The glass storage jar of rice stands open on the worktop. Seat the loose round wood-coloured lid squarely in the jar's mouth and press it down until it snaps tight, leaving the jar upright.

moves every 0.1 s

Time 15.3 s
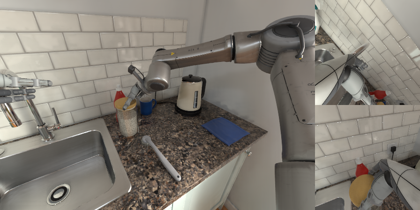C529 R465567389433574501505503600068t509493634i517607636m507548568r489546560e576505337 L413531341549526583586467460104t509510633i525388635m507387635r489387631e358560245

R500485494t500501500
R499488483t500499500i500504499m500499504r500499503
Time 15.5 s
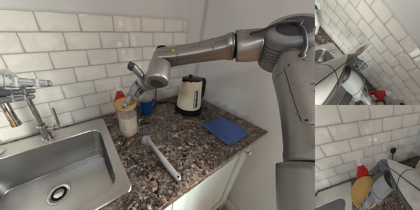C529 R464564388433574501505503600068t509493634i517606636m507548568r489546560e577504336 L413531341549526583586467460104t509510633i525388635m507387635r489387631e358560245

R497493473i500505499m500499506r500498506
R496496468t499497499i499505498m500500506r501497507
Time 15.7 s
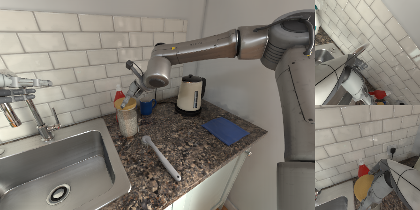C529 R464563383433574501505503600069t509493634i517609636m507547571r489545563e577502334 L413531341549526583586467460104t509510633i525388635m507387635r489387631e358560245

R496500469m500500507r500498507
R497504478i499503499m500500506
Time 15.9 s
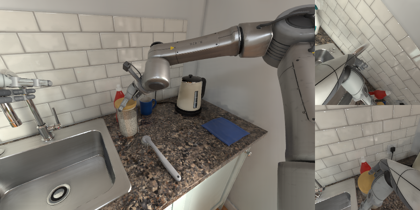C529 R463563376433574501505503600070t509491633i517608636m507548575r489543568e577501333 L413531341549526583586467460104t509510633i525388635m507387635r489387631e358560245

R499507487m500499505r500500503
R501509494
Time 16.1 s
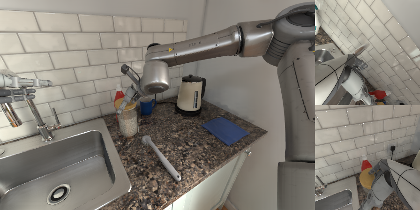C529 R463564374433574501505503600072t509490633i516609635m507547578r489543570e577500333 L413531341549526583586467460104t509510633i525388635m507387635r489387631e358560245

R502510497r500500501
R502509498i500501500
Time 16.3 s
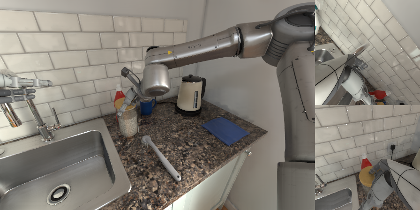C529 R463566373433574501505503600073t509490633i517612634m507547580r489543571e576500333 L413531341549526583586467460104t509510633i525388635m507387635r489387631e358560245

R502511498
R501513499
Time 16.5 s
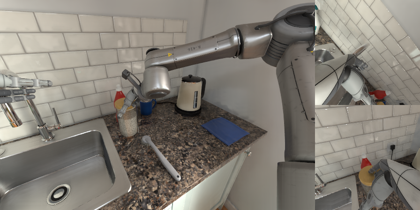C529 R463567373433574502505502600073t509490633i519613634m507547580r489543571e576500334 L413531341549526583586467460104t509510633i525388635m507387635r489387631e357560245

R501514500
Ri496498500
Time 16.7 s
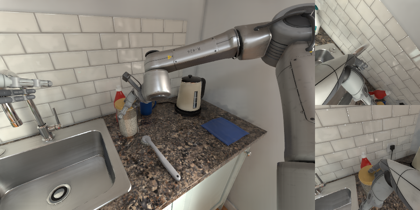C529 R463568373432573503505500600074t509490633i522614634m507547580r489543571e576501335 L413531341549526583586467460104t509510633i525388635m507387635r489387631e357560246

R500511501i492497500
Ri491497500
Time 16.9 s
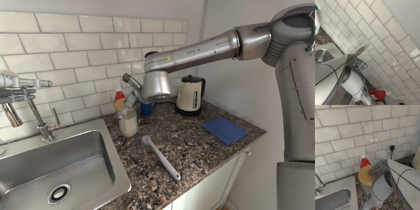C529 R463568374432573504505499600073t509490633i522613634m507547580r489543571e576501335 L413531342549526583586467460104t509510633i525388635m507387635r489387631e357560246

Ri490498500
R499506500i490498500
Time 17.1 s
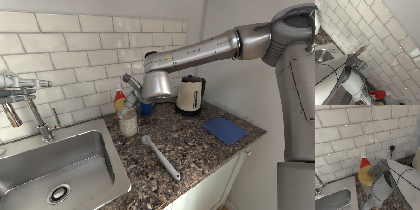C529 R463568374432573504505499600073t509490633i522613635m507547580r489543571e576501335 L413531342549526583586467460104t509510633i525388635m507387635r489387631e357560246

R498495501i489497499e500502501
R500484502i491497500e505500499
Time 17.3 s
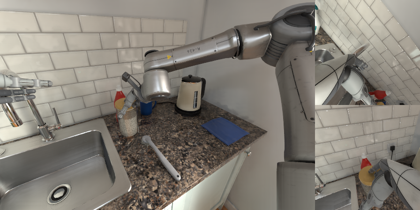C529 R463567373433574503505500600073t509490633i517612634m507547580r489543571e576500334 L413531342549526583586467460104t509510633i525388635m507387635r489387631e358560246

R505474503i493498500e512499496
R515469504499499503500i499502499
